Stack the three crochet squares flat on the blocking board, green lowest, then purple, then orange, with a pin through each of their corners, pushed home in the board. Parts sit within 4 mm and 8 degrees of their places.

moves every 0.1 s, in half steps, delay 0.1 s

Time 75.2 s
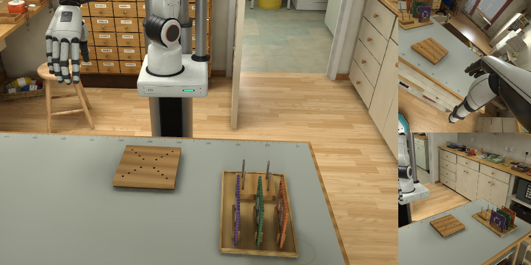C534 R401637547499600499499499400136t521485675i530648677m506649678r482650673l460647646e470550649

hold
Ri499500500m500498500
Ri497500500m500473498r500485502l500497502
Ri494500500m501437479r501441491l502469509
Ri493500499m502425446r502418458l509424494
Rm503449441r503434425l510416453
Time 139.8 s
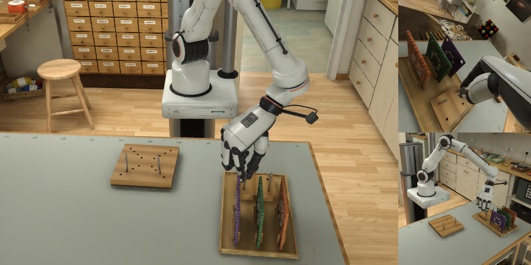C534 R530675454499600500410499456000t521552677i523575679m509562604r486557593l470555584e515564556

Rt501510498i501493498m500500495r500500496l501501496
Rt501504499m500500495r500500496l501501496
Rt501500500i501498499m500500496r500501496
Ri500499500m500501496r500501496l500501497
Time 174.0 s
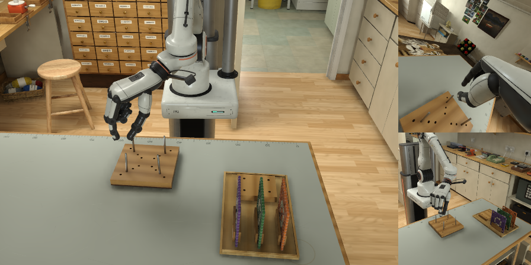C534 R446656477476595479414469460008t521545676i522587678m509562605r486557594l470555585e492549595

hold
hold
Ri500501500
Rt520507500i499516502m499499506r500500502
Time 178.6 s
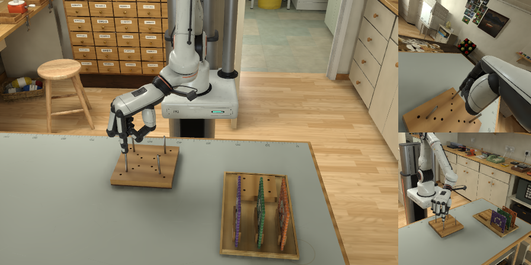C534 R446667476475594478414468460000t530563614i525568677m509562606r486557594l469555585e492550587

R500506500
R498506499i500499500
R496506498
R496506500
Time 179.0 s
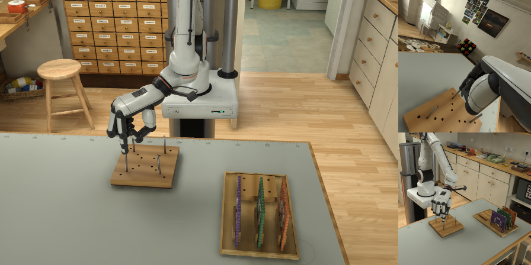C534 R446668476475594477414467460000t530563614i525568677m509562606r486557594l469555585e492550586

R496506500
Ri499502501
Ri499503501
hold
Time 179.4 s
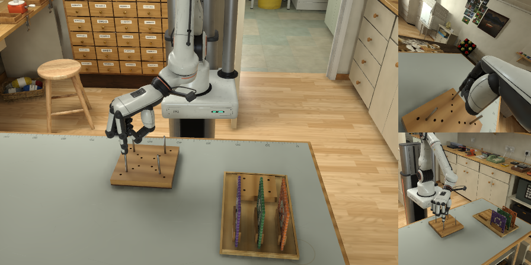C534 R445668475475594477414467460000t530563614i525567676m509562606r486557594l469555585e492550586

hold
R499508502
R497510501
R497512501
R499514502
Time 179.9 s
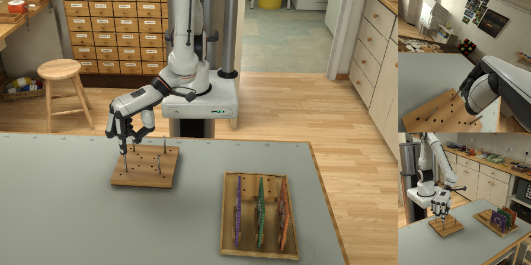C534 R445668475475594477414467460000t530563614i524568677m509562606r486557594l469555585e492550586

R499516502
hold
R497520501
R497522501
hold
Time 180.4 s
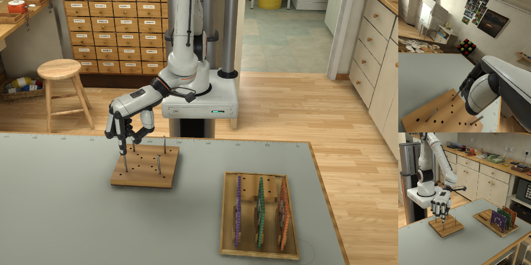C534 R445668475475594476414467460000t530563614i524568677m509562606r486557594l469555585e491550585

hold
R501518503
R501514503
R501512503
R501508503
R501504503
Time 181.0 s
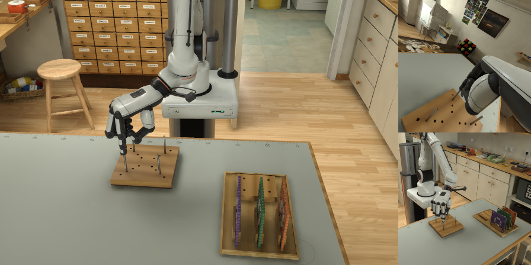C534 R445668475475594477414467460000t530563614i524568677m509562606r486557594l469555585e492550585

R501502503
hold
R499502502
hold
hold
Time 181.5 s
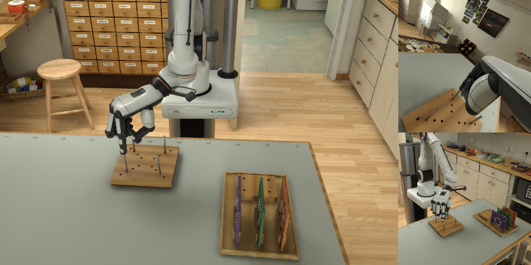C534 R445667475475594477414467460000t530563614i524568677m509562606r486557594l469555585e492550586

R501504503
R500504504
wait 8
R499502502
R500500500
R500498500
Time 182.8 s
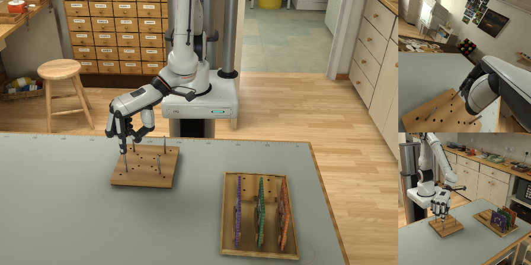C534 R445667476475594477414467460000t530563614i524568677m509562606r486557594l469555585e492550586

R500496500i500499500
R502490501
R504484502
R518480501
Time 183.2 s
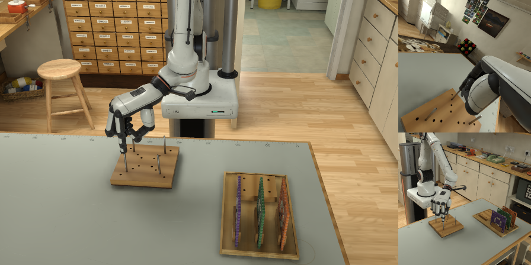C534 R445667476475594478414468460000t530563614i524568677m509562606r486557594l469555585e492550587

R537480499
R553484499
R561490497
R565498497
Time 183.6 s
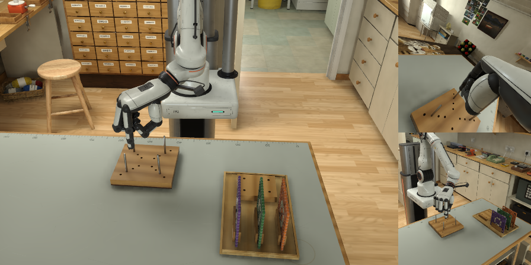C534 R453663476475594477414467460000t530563614i524568677m509562606r486557594l469555585e493550590

R564506496
R556514494
R546518495
R526518498
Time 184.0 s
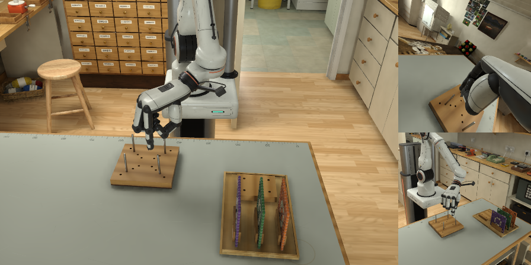C534 R466663475474594477414467460000t530563614i524568677m509562606r486557594l469555585e495550587

R506514501
R497508501
hold
hold
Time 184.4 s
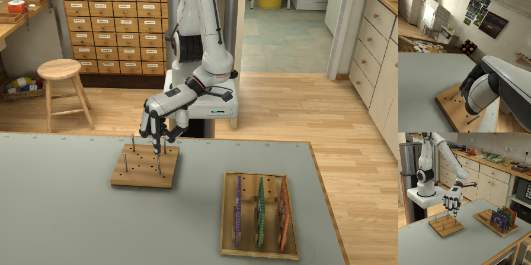C534 R469667474474594478414467460000t530563614i524568677m509562606r486557594l469555585e496551584

hold
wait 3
R500502500
R502504501
R502506501
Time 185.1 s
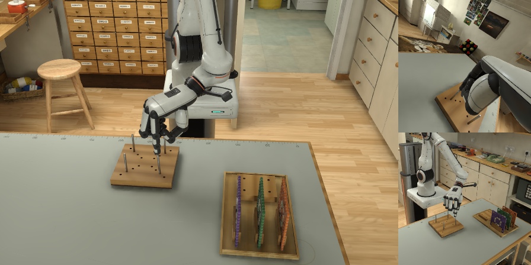C534 R469667474475594478414468460000t530563614i524568677m509562606r486557594l469555585e496551584

R501506503
R499506502i500499500
R500506500
Ri500501500
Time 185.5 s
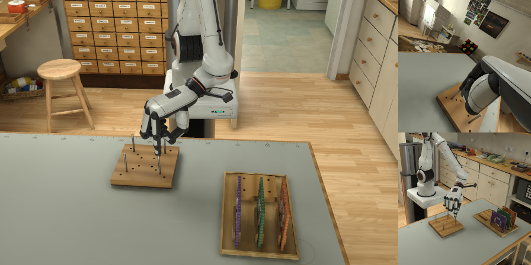C534 R470668474475594477414467460000t530563614i524568677m509562606r486557594l469555585e496551583

R502504501i500502501
R502504501
R500502500i499503501
hold
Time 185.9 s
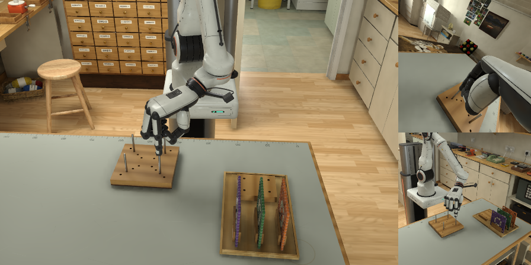C534 R471668474475594477414467460000t530563614i525567677m509562606r486557594l469555585e496551583

R498500499
hold
hold
hold
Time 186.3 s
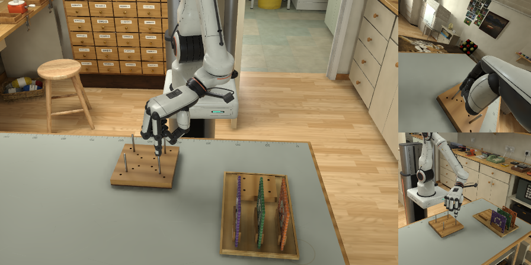C534 R471667473475594477414467460000t530563614i524569677m509562606r486557594l469555585e496551583

R499502502i500499500
R500502500
hold
Ri500499500
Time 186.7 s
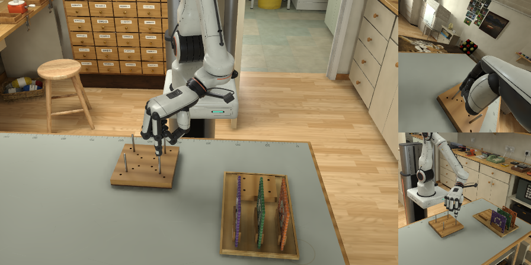C534 R471667473475594477414467460000t530563614i524568677m509562606r486557594l469555585e496551583

R499500502
R499498502
R499494502
R497492501i500502501
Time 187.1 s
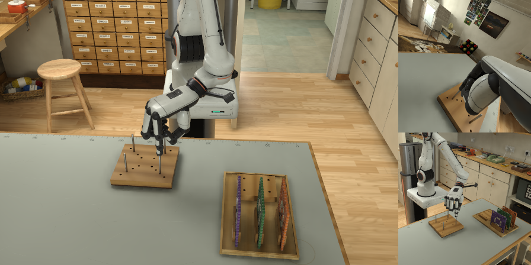C534 R471667473475594478414468460000t530563614i525566676m509562606r486557594l469555585e496551583

hold
R499496502
R499498502
hold
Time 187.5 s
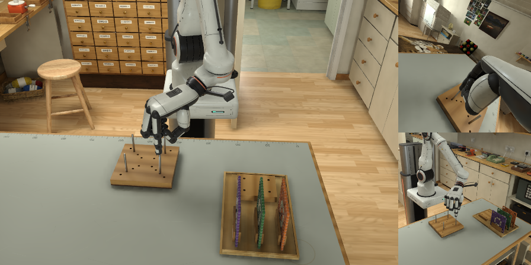C534 R471666473475594478414468460000t530563614i525568677m509562606r486557594l469555585e496551584

hold
hold
R500480500
R504462497501498498500
R510454494505492496500
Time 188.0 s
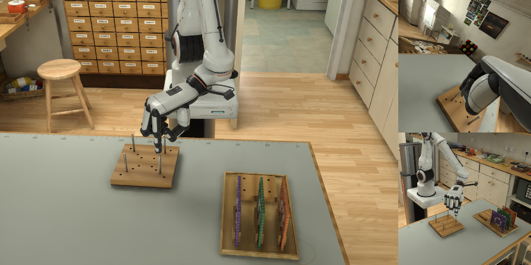C534 R471664473475594477414468460000t530563614i525568677m509562606r486557594l469555585e496551585

R513454489511488492500
R515458485515484490500
R517464484516480488500
R518468483517478486500
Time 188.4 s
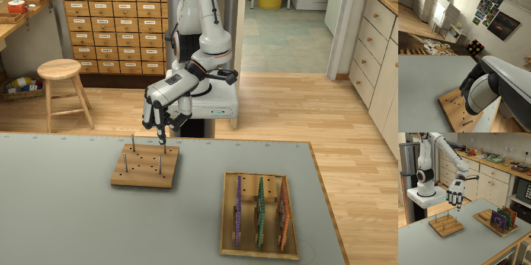C534 R474655471483597484417477449000t530563614i525568677m509562606r486557594l469555585e494550591

R518468480517478486500
R518470480517478486500
R518472480517478486500
R517476486513482489500
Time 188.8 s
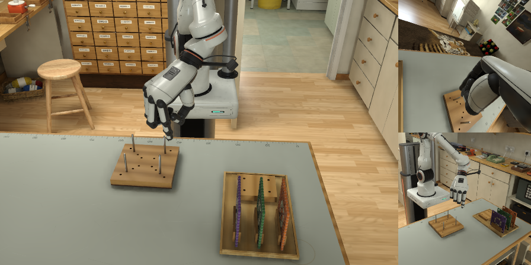C534 R479649467494600495426492433000t530563614i525568677m509562606r486557594l469555585e493550592

R514482491507488492500
R506490497503494495500
hold
hold
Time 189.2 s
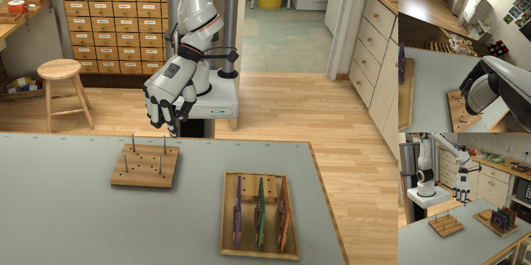C534 R482646465499600500431500428000t530563614i525568677m509562606r486557594l469555585e493550591

hold
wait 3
R500498504
hold
R499498502
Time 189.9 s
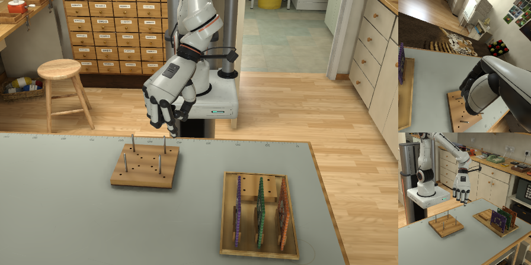C534 R482646466499600500431500428000t530563614i525568677m509562606r486557594l469555585e493550591

hold
hold
Rt500500503i499504501m500500501
Rt499499522i499524505m499501516
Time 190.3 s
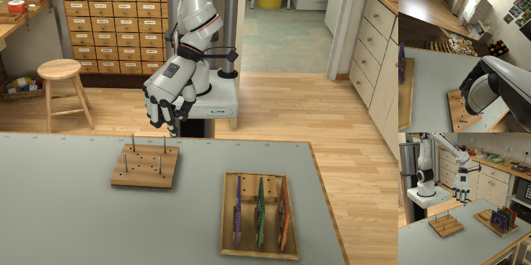C534 R482646466499600500431500428000t530563614i525568677m509562606r486557594l469555585e493550591

Rt495476552i501544506m498518547
Rt492437556i507562501m499561565l501500500
Rt494430533i507546497m501579549
Ri507525496m502561519
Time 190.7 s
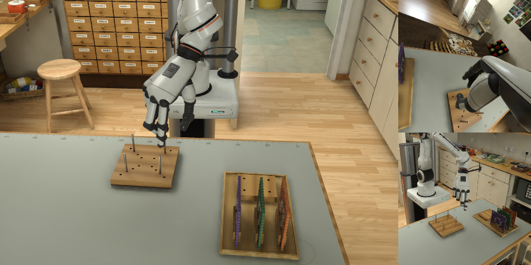C534 R482646466499600500431500428076t523518676i528628682m507603671r486557594l469555585e493550591

Rt499480497i504515496m502527501
Rt499492498m501510499
hold
hold
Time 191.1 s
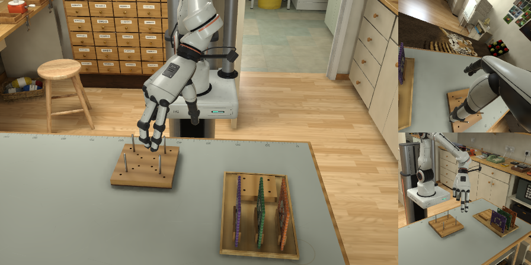C534 R482646466499600500431500428136t521485675i533648677m509648678r486557594l469555585e493550591

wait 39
R504502502503496499500t500501500i500499500m500499500
R509504505504492497500t500503501i500497501m500497500
R515506506505486496500
R518506505506482497500t500505501i500496500
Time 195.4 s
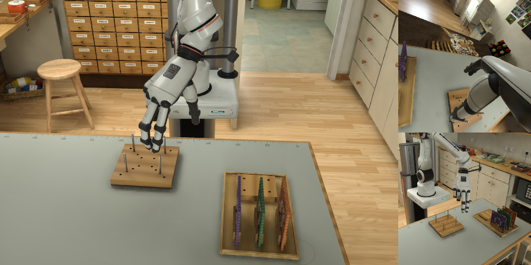C534 R483646466500600502433501426136t521486675i533647678m509648678r486557594l469555585e493550591

R523506503507478495500t500504501i500498500
R528504499508476493500t500510502i500498500m500496500r500500498l501500498
R527502496507474492500t500503500i500498500m500498500r500499500l501500500
R528502495506472494500t500503500i500495500m500494500r500500501l501500500
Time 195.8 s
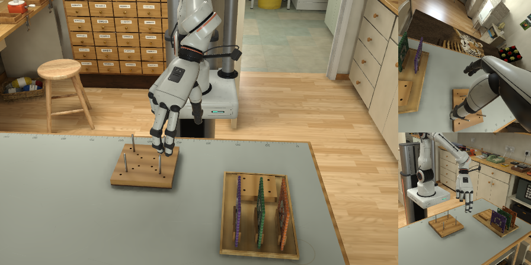C534 R488648467502600508446508416130t521493677i533643678m509645678r486557593l469555585e493550590

R526498494504472493500t500501499i500496500r500500501
R526496494501474494500t500503500i500496500m500493500
R523494492501474494500t500504500i500495500m500495500
R523492487501474494500t500504500i500493500m500493500
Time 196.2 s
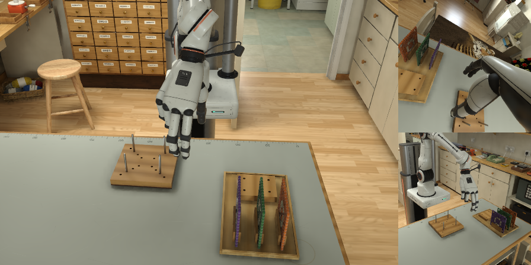C534 R495648465504599512465513407120t521497677i533637678m509638678r486557594l470555585e493550589

R521490486500474496500t500504500i501496500
R521488486497474496500t500506500i501494500m500493500
R519486485497474496500t500509500
R520486484496474498500t500505500i500494500m500493500
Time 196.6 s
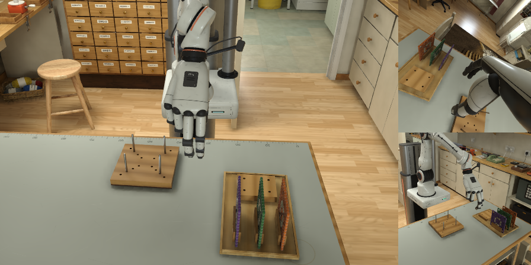C534 R500646462504599513485514402106t521503677i534630678m509631678r486557594l470555585e493550586

R518486483496474500500t500503500i500495500
R517486482494472499500t500505500i500494500m500493500
R515484481494472499500t500510500i500495500
R515482481493472501500t500510500i500494500m500493500
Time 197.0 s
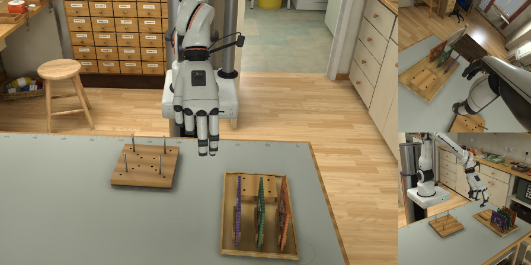C534 R504644458501599511506511401092t521509677i534622678m509623678r486557594l470555585e493551583

R514482478492472502500t500508500i500495500
R512484477491472504500t500503500i500495500m500495500
R513488475494474503500t500502500i500495500m500495500
R515490476495472502500t500503500i500495500m500495500
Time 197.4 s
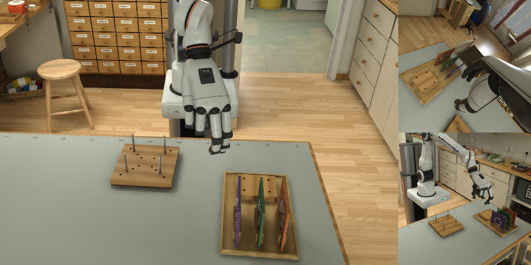C534 R507640452496600506527507404074t521520677i534615678m509615678r486557594l470555585e493552580

R516494475495472502500i500495500m500495500
R518496475495472502500t500504500i500495500m500495500
R523496474497472501500t500504500i500495500m500495500
R524498472498472499500t500504500i500494500m500495500
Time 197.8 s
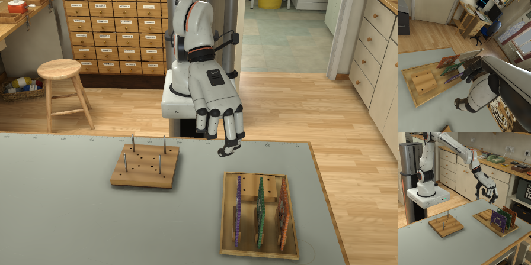C534 R511639446492600501547505412064t521523677i534609678m509609678r486557594l470555585e493553573

R524500472497470496500t500504500
R526502473496470495500t500506499i499497499m500497499r500500499l500500499
R528502474496470495500t501517497i499492499m500491498r500501496l500501497
R529504475496470495500t500503500i500496500m500495500r500500501l501500500
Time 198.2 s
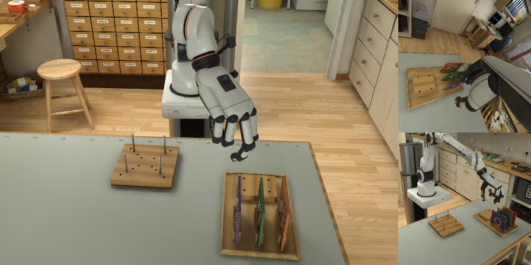C534 R517639439493600498566503425053t522529677i534603678m509603678r486557594l470555585e493557564

R528504474496470495500i500502501m500501501r500500502l500500501
R529506472495470493500t500503500i500498500m500499500r500500499l501500500
R531506471495468493500t500500501i500498500m500498500r500500501l500500501
R530508470495468493500t500504500i500495500m500496500r500500501l500500501
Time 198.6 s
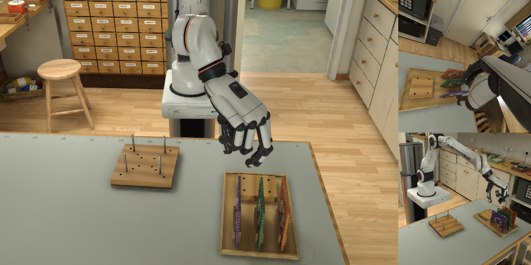C534 R524640433497600494582499443044t522535676i533600678m509600678r486557593l470556584e493562554

R528512470492468493500t499503500i500496500m500496500
R524516468493468496500t500505500i500495500m500496500
R524520472494468499500t500504500i500496500m500496500
R523524478495468502500t501507498i500496499m500497499r500500498l501500498
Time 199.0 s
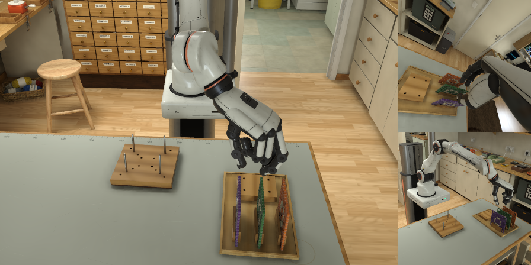C534 R531643425502599489594494466033t521540676i533593678m509594677r486557594l469556585e494571542

R519526485495472504500t501518495i499491497m500492497r500500496l501500496
R515528492499478506500t499498500i500501500m500501500r500500501l501500500
R511524497502484505500t500500501i500500501m500500501r500501500l500500501
R505518498502490505500t499492503i501504502m500502502r500500502l500500502
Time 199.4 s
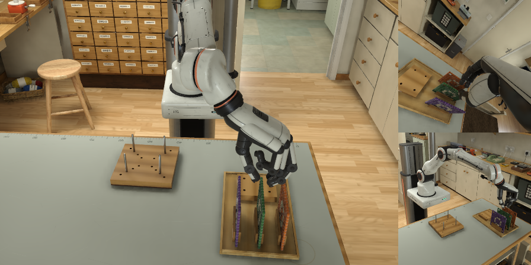C534 R536649421501599487599497486015t522551674i533587676m509588676r486557592l470556582e496580533

R500510500t500502500i500499500m500499500r499500500
Rt501512497i499494498m500493498r500500497l500501497
Rt500498500i500499500m500499500r500500501l500500501
Ri501502501m500502501
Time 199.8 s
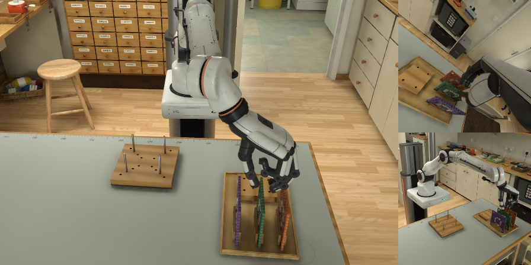C534 R537652421499599487600500491016t522550675i533587677m509588677r486557592l470556583e497583530

Rt499492502r500500502l501500502
Rm500501501l501500500
hold
R499504502
R497510501
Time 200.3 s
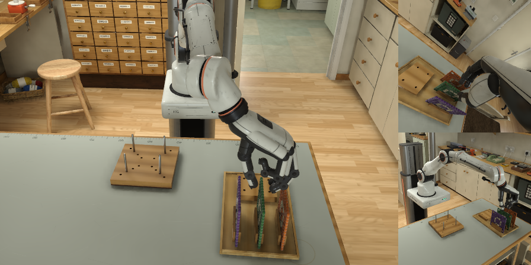C534 R536652421499599487600499491024t521544676i534589678m509590678r486557594l470556585e497583530

R496516498
R496520498
R498524499
R500524500
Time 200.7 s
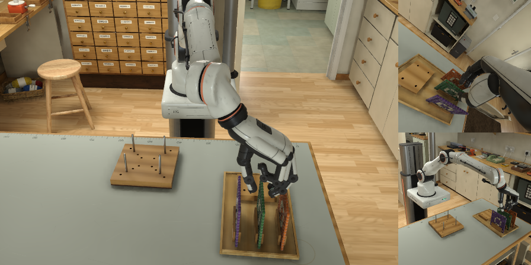C534 R536656420499599488600499491024t521544676i534589678m509589678r486557594l470556585e497584529

R499524502
R499524502
R499518502
R501510503
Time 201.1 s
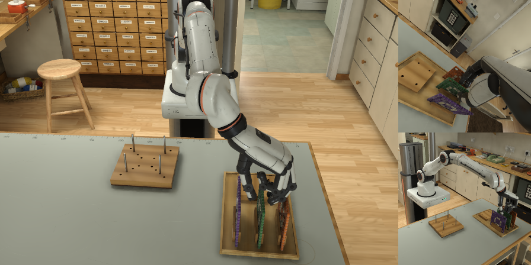C534 R536661420499599487600500491024t521544676i534589678m509589678r486557594l470556585e497585529

R501504503
Rm500502500
hold
Rm500503501
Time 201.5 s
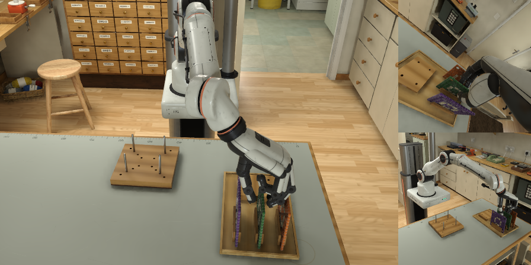C534 R536663420500599487600499491023t521544676i534589678m509587677r486557594l470556585e497585528

Rm500504501
Rt500505500i500495500m500497501
hold
Rt500504500i500495500m500496500
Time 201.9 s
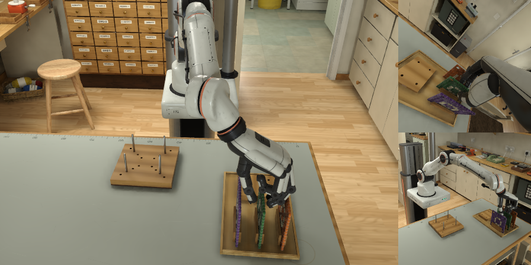C534 R536663420500599487600499491019t521546676i534586678m509586678r486557594l470556585e497585528

Rt500504500i500495500m500495500
Rt500504500i500495500m500495500
Rt500504500i500494500m500495500
Rt500504500i500494500m500495500
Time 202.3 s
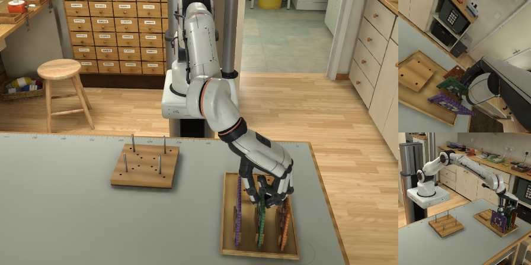C534 R537663420499599487600499491007t521552676i534580678m509580678r486557594l470556585e497586528

Rt500501500i500494500m500495500
Rt500503499i499498499m500499499
Rt501511496i498495497m500497497r500500497l500500498
Rt502519494i497492496m500493496r500500496l501500496
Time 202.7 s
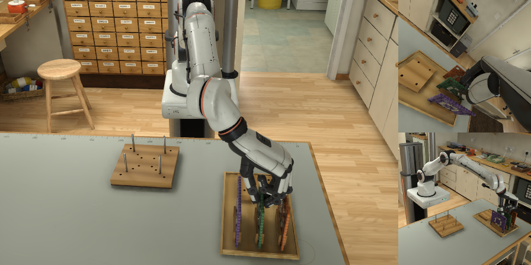C534 R537663420499599487600499491004t521552677i534577679m509578678r486557594l470556585e497586528

Rt502520493i498490496m499492496r500500496
Rm499491496r500500496l501501496
Rr500500496l501501496
Rr500501496
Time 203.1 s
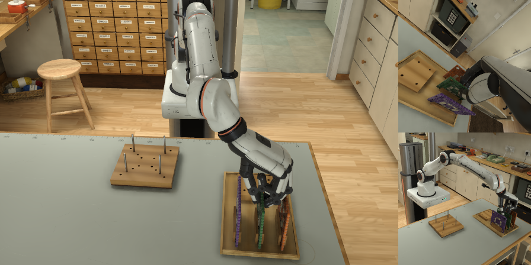C534 R537663420499599487600499491002t521554676i534577678m509577677r486557588l470556579e497586528

Rr500501496l500501497
hold
R499496502r499501496l500501497
R499492502
